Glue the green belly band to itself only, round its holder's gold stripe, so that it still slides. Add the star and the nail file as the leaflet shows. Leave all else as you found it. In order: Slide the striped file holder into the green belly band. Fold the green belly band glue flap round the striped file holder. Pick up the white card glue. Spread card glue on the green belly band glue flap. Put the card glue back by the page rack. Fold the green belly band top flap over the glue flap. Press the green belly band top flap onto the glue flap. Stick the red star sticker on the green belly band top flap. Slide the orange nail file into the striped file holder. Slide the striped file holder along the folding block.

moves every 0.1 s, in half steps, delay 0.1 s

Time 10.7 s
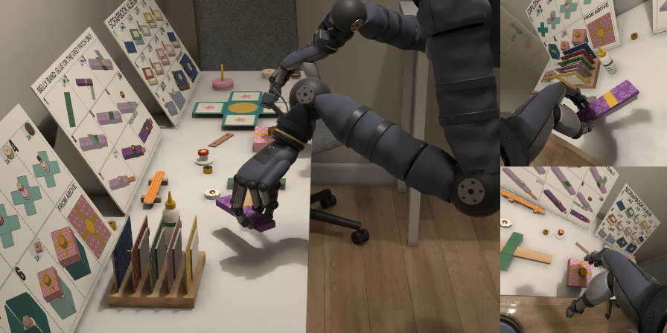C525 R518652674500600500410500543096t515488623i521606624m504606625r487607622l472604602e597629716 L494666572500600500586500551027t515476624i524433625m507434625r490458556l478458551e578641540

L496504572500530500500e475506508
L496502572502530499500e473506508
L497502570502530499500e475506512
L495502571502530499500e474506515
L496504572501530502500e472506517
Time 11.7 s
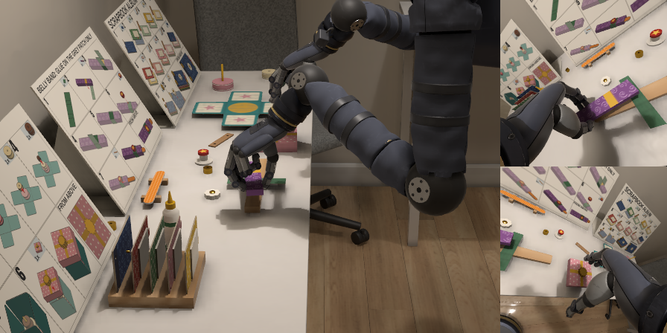C525 R518652674500600500410500543096t515488623i521606624m504606625r487607622l472604602e597629716 L492669612500600500600500500027t515476624i524433625m507434625r490458556l478458551e564644550

L499514548500514500500
L502510532501510502500
L501506519
L498502507502502499500
L499500503
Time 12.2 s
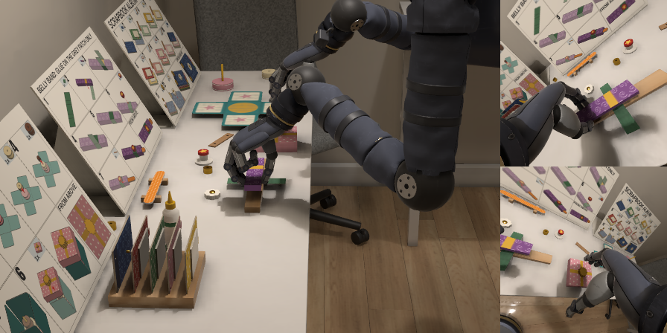C525 R518652674500600500410500543096t515488623i521606624m504606625r487607622l472604602e597629716 L492671620500600500600500492027t515476624i524433625m507434625r490458556l478458551e562645554

hold
hold
hold
Rt518509502i501507497m500503500r500501500
Rt548539497i502520490m500516497r499508497l499502499
Rt558569479i504529482m500529491r498521491l496506496
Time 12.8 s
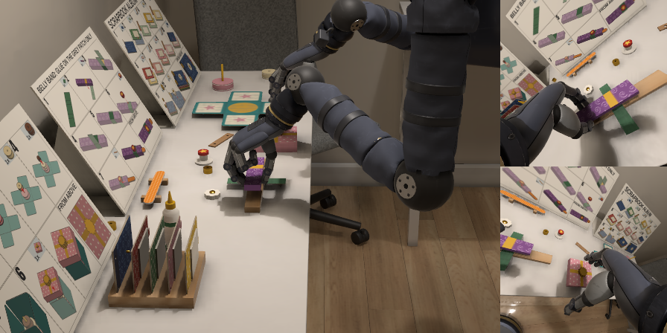C525 R518652674500600500410500543096t538500625i522613621m504612625r487609621l472605602e597629716 L492671620500600501600500492027t515476624i524433625m507434625r490458556l478458551e562645554

Rt535587459i505530476m500537482r497525486l492512490
Rt497577456m501529481r496526482l491514488
Rt481547471l492513487
Rt484520487i500503496r499506495l496505494
Rt491506498i501498502m500492507r500498501l498502497
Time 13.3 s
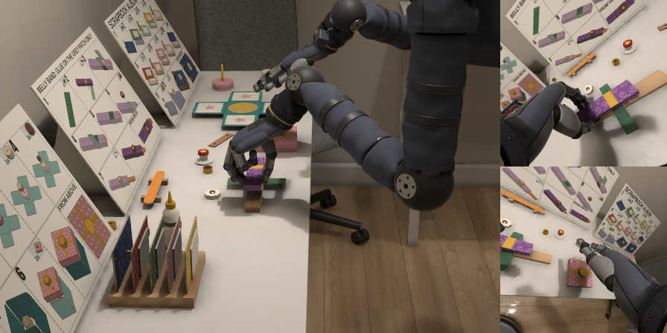C525 R518652674500600500410500543031t562600576i526640602m505652604r483642601l461620589e597629716 L492671620500600501600500492027t515476624i524433625m507434625r490458556l478458551e562645554

Rt494495509i502492508m500451524r501471517l500492506
Rt489486515i503483513m500403504r505420511l506456515
Rt480480516i502477514m501403455r507403469l514424493
Rt478485508i501484509m501444438r505433443l516432457
Rt486492504i500493503r502479450l515470450
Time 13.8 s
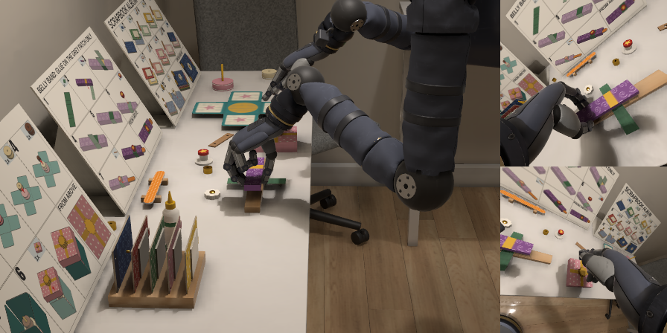C525 R518652674500600500410500543000t538583593i529612622m505540578r490538581l474541584e597629716 L492671620500600501600500492027t515476624i524433625m507434625r490458556l478458551e562645554

Rt494496501i500498500l505496474
Rt499497501i500501499m500501496l500500493
Rr500500498l500500498
R501500502m500500499r500500498l500500498 L501500502 B500500501
R503500503l500500498 B500500503
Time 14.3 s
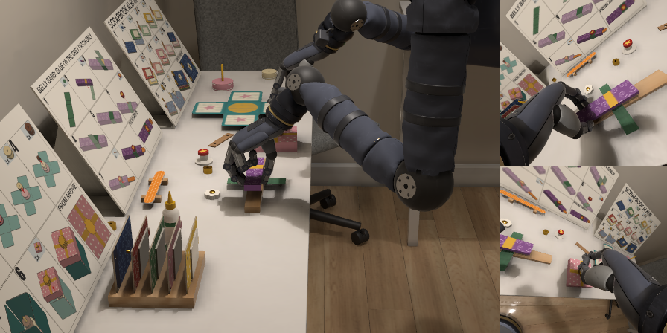C525 R518652674500600500410500543000t533578595i528607624m505540564r490537559l478537556e597629716 L492672620500600501600500492027t515476624i524433625m507434625r490458556l478458551e562645554

R503500503500502500500 L501500504 B500500506
R503500503l500501499 L500500506500502500500 B500500508
R504500505500502500500 L501500508 B500500510
R506500509500502500500 L502500510500504500500 B500500512
R509500512500504500500 L501500514500504500500 B500500515
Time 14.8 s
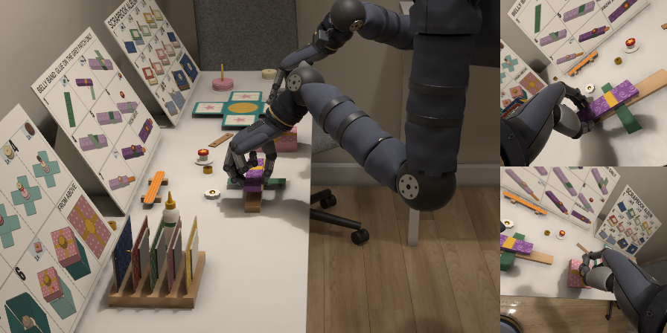C525 R517652673500600500409500542000t533578595i528607624m505540564r490537559l478538554e595629716 L492672618500600500600500493027t515476624i524433625m507434625r490458556l478458551e563645553

R510500513500504500500 L500500517500504500500 B500500516
R510498515500506500500 L502498521500506500500 B500500518
R514498518500506500500 L501498525500506500500t502485497r500499500 B500500519
R515500522500506500500 L502500527500506500500 B500500520
R516502524500508500500 L503500529500508500500 B500500521
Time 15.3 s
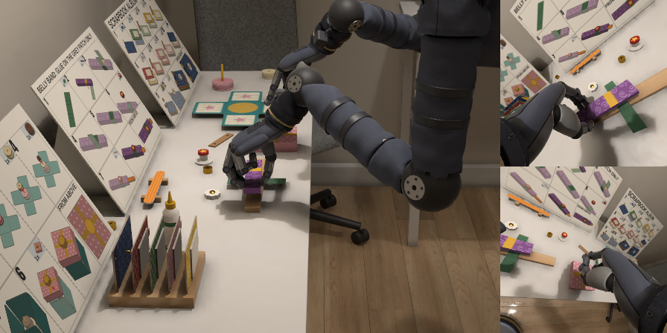C525 R516652671500600500408500540000t533578595i528607624m505540564r490537559l478538554e592628718 L492672616500600500600500495027t516476624i524433625m507434625r490457556l478458551e565645554

R516500524500508500500 L504500531501508502500 B500500523
R518498523500508500500 L502500532501508502500 B500500523
R519500527500508500500 L502500532500508500500e485500512 B500500523
R520500529500508500500 L503498535500508500500 B500500524
R520500529500510500500 L503500535500508500500 B500500524
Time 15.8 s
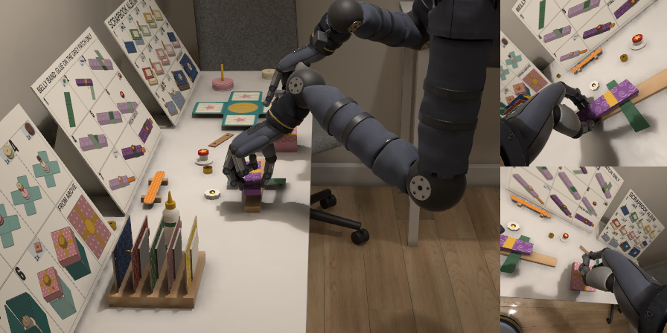C525 R515652671500600500408500539000t533578595i528607624m505540564r490537559l478538554e589627720 L492671615500600500600500496027t516476625i524433625m507434625r490457556l478458551e567646555

R520500529500510500500 L501500536502510499500 B500500524
R520500529502508499500 L501500536502510499500 B500500523
R519500527502508499500e519486521 L504500537500510500500 B500500523
R519500527500510500500 L504500537500508500500 B500500522
R520500529500510500500 L501498536500508500500 B500500521
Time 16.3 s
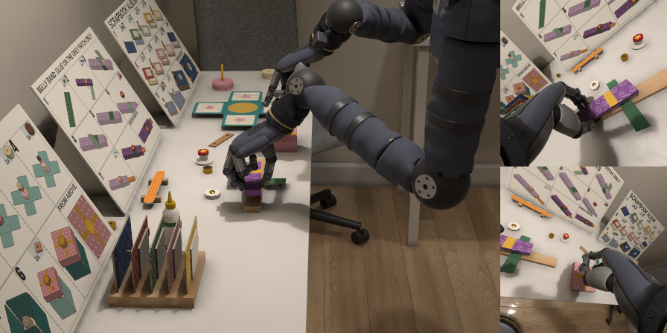C525 R515652670500600500408500539000t533578595i528607624m505540564r490537559l478538554e585624724 L492672615500600500600500496027t516476625i524433625m507434625r490457556l478458551e569645556

R519500527500508500500 L501498534500508500500 B500500519
R517500526500508500500 L502498532500508500500 B500500518
R516500524499508498500 L503500529500508500500 B500500516
R515500522500506500500 L502500527500508500500 B500500515
R514500520500506500500 L502500527500506500500 B500500513
